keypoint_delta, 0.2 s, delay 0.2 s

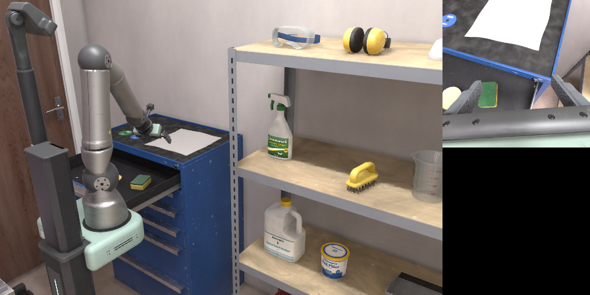R -300 638 1681, 19 69 69, 96 0 -27, 110. Base. Camera 1734, -1 38 93, 100 3 0

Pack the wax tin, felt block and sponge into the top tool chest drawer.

done
